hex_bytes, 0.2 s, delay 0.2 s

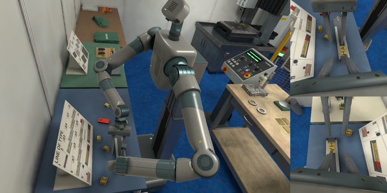R -28 991 624, -1 88 -47, -100 0 3, 46. L -10 970 534, -9 87 49, 98 0 19, 46. Camera 1910, 9 64 76, 99 -14 0

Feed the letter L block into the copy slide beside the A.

76F92D7D572E81897EA32800800800800800800A33
